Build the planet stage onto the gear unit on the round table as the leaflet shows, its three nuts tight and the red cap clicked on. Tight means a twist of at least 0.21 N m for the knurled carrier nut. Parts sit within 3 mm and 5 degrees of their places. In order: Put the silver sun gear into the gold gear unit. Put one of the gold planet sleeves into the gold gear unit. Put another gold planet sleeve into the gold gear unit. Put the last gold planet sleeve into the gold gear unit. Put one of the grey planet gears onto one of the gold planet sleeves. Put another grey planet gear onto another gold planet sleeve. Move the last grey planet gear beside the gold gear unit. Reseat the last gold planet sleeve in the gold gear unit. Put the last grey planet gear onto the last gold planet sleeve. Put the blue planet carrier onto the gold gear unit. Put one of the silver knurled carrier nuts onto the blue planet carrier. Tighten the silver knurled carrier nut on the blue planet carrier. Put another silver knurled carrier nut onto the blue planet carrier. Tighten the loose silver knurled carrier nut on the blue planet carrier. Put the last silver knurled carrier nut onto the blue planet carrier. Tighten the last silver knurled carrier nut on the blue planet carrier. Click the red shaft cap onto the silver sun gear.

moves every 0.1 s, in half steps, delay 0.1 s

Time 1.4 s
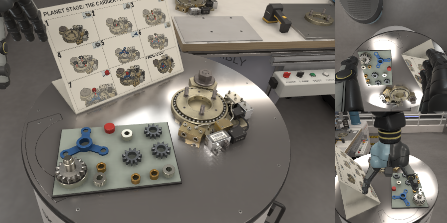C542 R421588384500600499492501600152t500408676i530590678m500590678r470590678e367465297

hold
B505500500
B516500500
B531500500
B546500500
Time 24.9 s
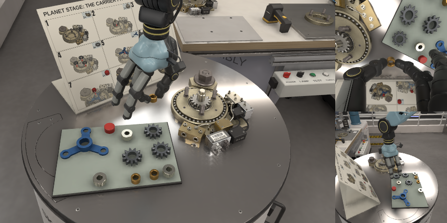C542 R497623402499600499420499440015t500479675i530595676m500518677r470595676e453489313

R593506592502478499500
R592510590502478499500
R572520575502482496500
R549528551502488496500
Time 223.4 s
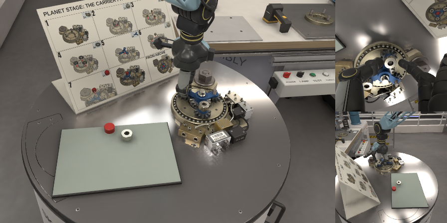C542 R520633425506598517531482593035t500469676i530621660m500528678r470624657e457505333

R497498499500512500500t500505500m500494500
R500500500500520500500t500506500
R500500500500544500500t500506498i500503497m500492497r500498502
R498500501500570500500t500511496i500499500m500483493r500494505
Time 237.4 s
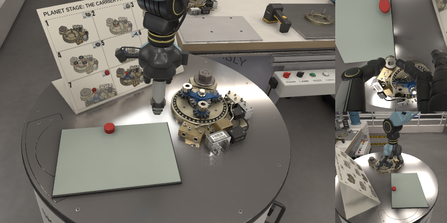C542 R500624395500600499491501600023t500475675i530599675m500521678r470601674e446487319

R585492559502422499500i500499500m500476490
R586496556502420499500t500515495
R584498557501420497500i500499500
R586500556499422498500i500498501r500499500
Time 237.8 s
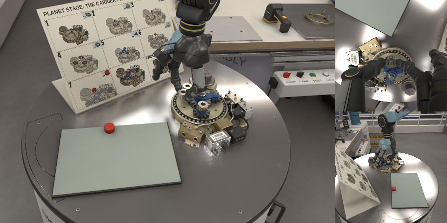C542 R518623407499600500439500579023t500475675i530596676m500521678r470599675e461500321

R584504557499422498500
R584510557502422499500r500498500
R571518549502432499500r500497501
R552528535502452499500
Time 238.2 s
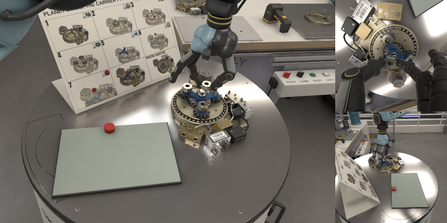C542 R535623419499600499406500534023t500475675i530595677m500521678r470598675e473519327

R529528522501472497500
hold
hold
hold
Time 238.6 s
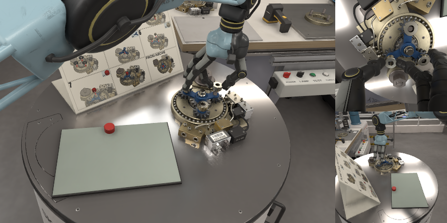C542 R543628424499600499401499511023t500475675i530594677m500521678r470595676e478530332

R500500500502500499500
hold
hold
Ri500516491m500477491r500514493
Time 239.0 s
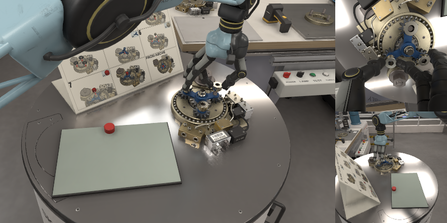C542 R543628424500600500401500511023t500475675i530594677m500521678r470595676e478530332

Rr500516491
Ri500516491r500516491
Ri500515490r500515489
Ri500514489r500514489
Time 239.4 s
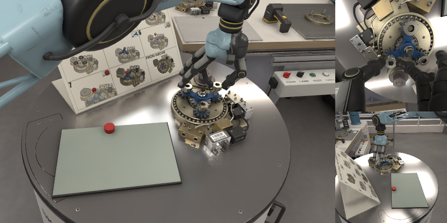C542 R543628424500600500401500511023t500475675i530610668m500521678r470610668e478530332

Ri500510492r500511490
Ri500505495r500507494
Ri500505495
hold
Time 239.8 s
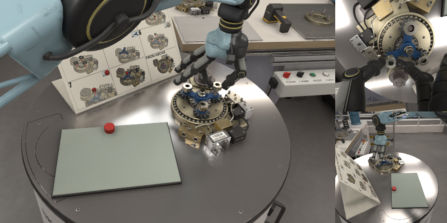C542 R543628424500600500401500511023t500475675i530621660m500521678r470624657e478530332

hold
R498500501
R498500504
R498504504
R498506501
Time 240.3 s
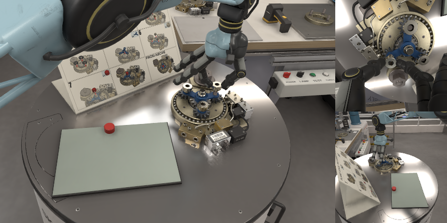C542 R543628424500600500401500511023t500475675i530621661m500521678r470626656e478530332

R500508500
R500506500
R500506500
R499508498
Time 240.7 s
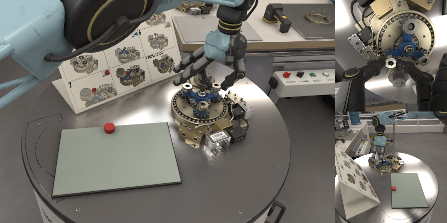C542 R542630425500600500401500511023t500475675i530621661m500521678r470626656e478530333

R500498500
R499498498
hold
hold
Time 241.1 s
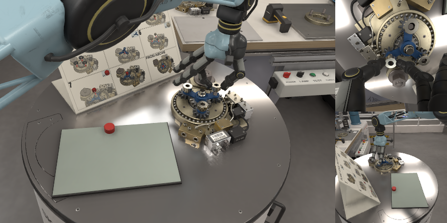C542 R542630425500600500401500511023t500475675i530621661m500521678r470626656e478530333

hold
hold
R501496497
R501492497
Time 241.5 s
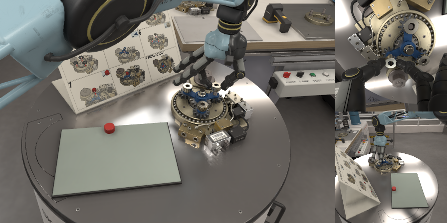C542 R542629425500600500401500511023t500475675i530621661m500521678r470626656e478530333

R500492500
hold
hold
hold
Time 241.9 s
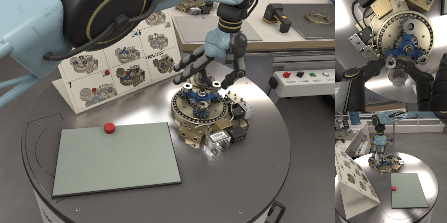C542 R542628425500600500401500511023t500475675i530621661m500521678r470626656e477530332

R501498497
R501500497
R502502496
R501506497
R501506497
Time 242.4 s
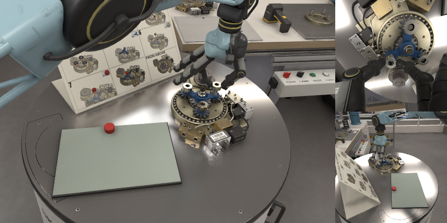C542 R543629424500600500401500511023t500475675i530621661m500521678r470626656e478530332

R499506498
R500506500
R500506500
R500506500
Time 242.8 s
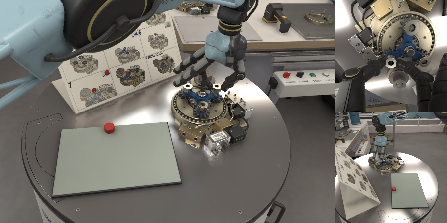C542 R543630424500600500401500511023t500475675i530621661m500521678r470626656e478530332

R500506500
R500506500
R500510500
R500500500
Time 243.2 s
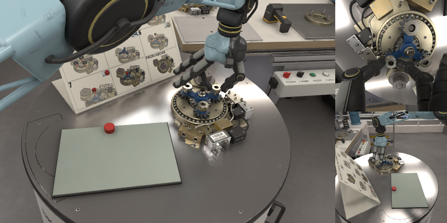C542 R543631424500600500401500511023t500475675i530621661m500521678r470626656e478531332

hold
hold
hold
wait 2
R500500500500516500500
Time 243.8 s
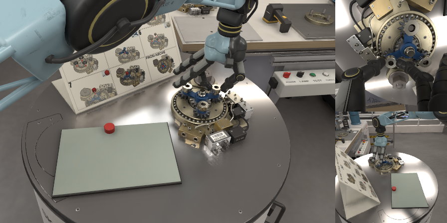C542 R543631424500600500401500511023t500475675i530621661m500521678r470626656e478531332

R501500502500536500500
R503500501500564500500
R503500501500584500500
R503500498500594500500
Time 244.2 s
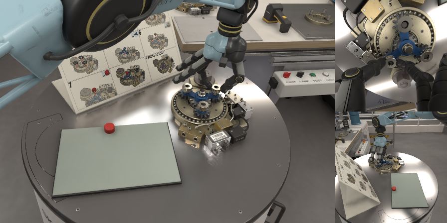C542 R543631424500600500406500534023t500475675i530620661m500521678r470626656e477530334

R503500498500596500500
R503500498502596499500
R503500498502596499500
R503500498500596500500
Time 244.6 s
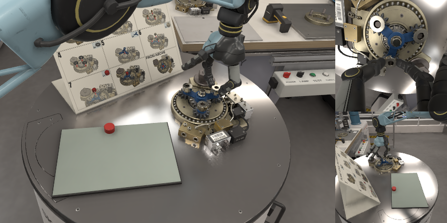C542 R543631424500600500448500585023t500475675i530620661m500521678r470626656e474529337

R503502498500596500500
R503500498500596500500
R503500498500594500500
R502502499500594500500
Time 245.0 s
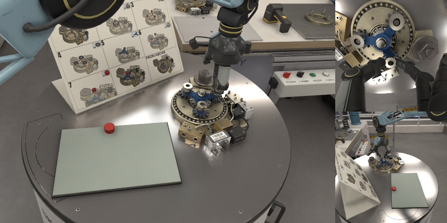C542 R543631424500600500514500599023t500475675i530620661m500521678r470626656e470527340

R501500497500596500500
R501500497500596500500
R501502497501594502500
R498500497502594499500
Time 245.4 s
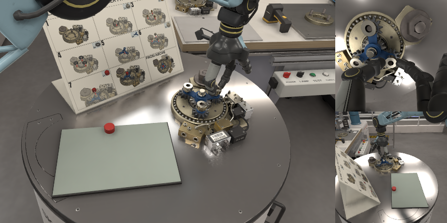C542 R543631423500600500573500568023t500475675i530620661m500521678r470626656e467527343

R498500497500596500500
R498500497500596500500
R497502499501596502500
R496500498501594502500
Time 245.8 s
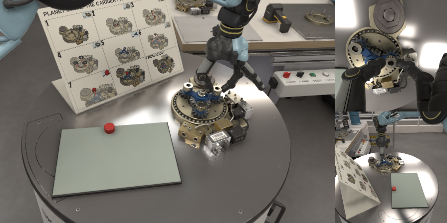C542 R543631423500600500600500507023t500475675i530620661m500521678r470626656e463526347

R494500499500594500500
R494502499500596500500
R494500502501596502500
R494500502501594502500
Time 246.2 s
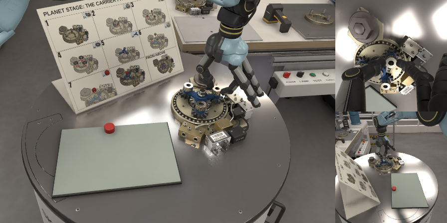C542 R543631422501600500582500443023t500476675i530620661m500522678r470626656e459526350

R494502502501594502500
R494500502501596502500
R494500502501596502500
R494502502501594502500
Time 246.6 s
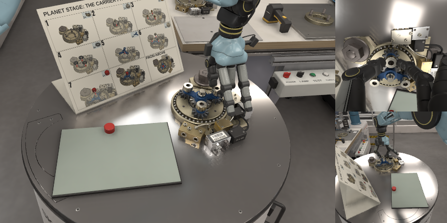C542 R543631423500600500528500404023t500475675i530620661m500522678r470626656e456527354

R494500502501594502500
R494500502499594503500
R495500503498588501500
R495500503500558500500
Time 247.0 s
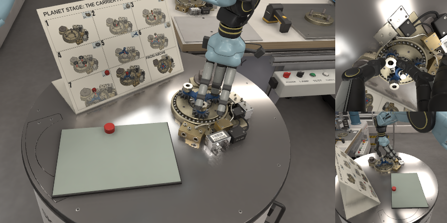C542 R543631423500600500461500408023t500475676i530620661m500521678r470626656e453529358

hold
hold
hold
Rt500509497i500503497m500487495
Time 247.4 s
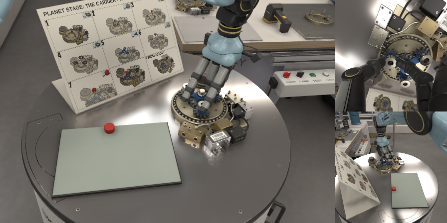C542 R543631423500600500439500421023t500475676i530620661m500521678r470626656e451530359

R497498499t500501500i500501500m500499500
R497496499500492500500t500499500m500501500
R497492499498478501500i500501499
R500482500495450503500t500500499i500499501m500501500
R503476501489422505500t500500499i500497502
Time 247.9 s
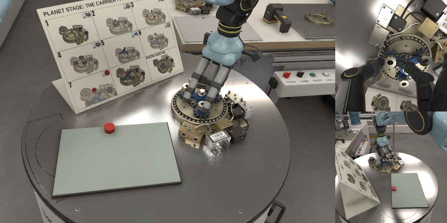C542 R542631424500600500444500417027t500472676i530620661m500522678r470626656e451530359

R503484501483406504500t500497500i500499501m500504500
R499496503482404502500i500503497m500505500
R498500504483404500500t500498500i500505496r500499501
R498498501485406496500t500499500i500504496m500503500
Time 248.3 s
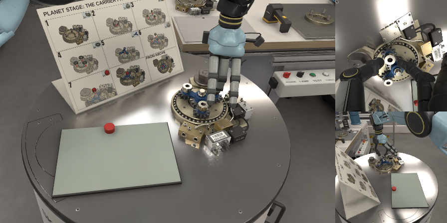C542 R543628424500599490501490401031t500471676i530620661m500525678r470626656e455534359

R499500498489406495500i500503497
R497498499496404498500
R499498498499404498500i500505496
R498498497501406497500i500505496
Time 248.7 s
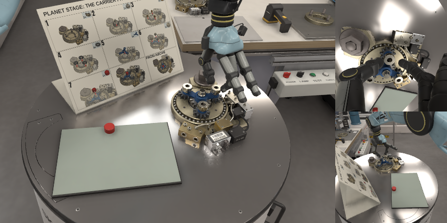C542 R543628424511598486563483424035t500470676i530620661m500528678r470625656e452529358

R496498498502408499500
R499498498500408500500
R502498496500408500500
R501500497500410500500
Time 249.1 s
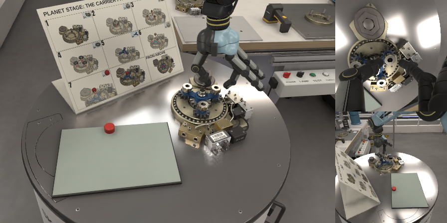C542 R543628424517598496596483480035t500470676i530624658m500528678r470625657e452519351

R499498498502412499500
R501498497500412500500
R502498499500414500500
R502500499500414500500
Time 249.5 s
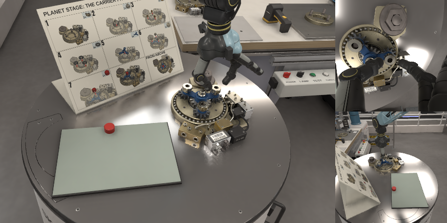C542 R543628424516598507589483542035t500470676i530623658m500528678r470625657e457514342

R501502497501414502500
R502500496501414502500
R503500498500414500500
R502500499500414500500
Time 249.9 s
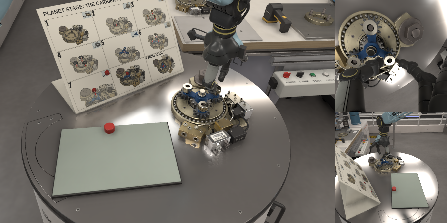C542 R543627424509598515549483586035t500470676i530623658m500528678r470625657e466514333

R502500499500414500500
R503500498499412503500
R502502499498410501500
R501500502500410500500
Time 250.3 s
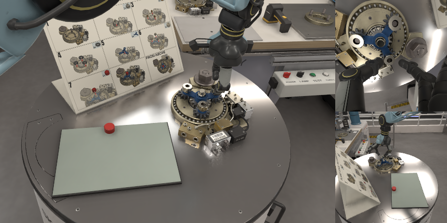C542 R543627424499599517489483598035t500470676i530623658m500528678r470625657e475520327

R501500502500410500500
R502500499498410501500
R501502502498410501500
R499502503498410501500
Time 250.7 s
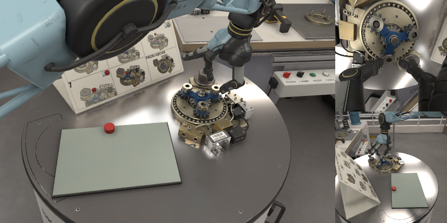C542 R543627424489599513433483572035t500470676i530623658m500528678r470625657e482530326

R498500501500408500500
R498506501500408500500e509560528
R498514501499410498500e516568523
R498520501497410499500e514578522
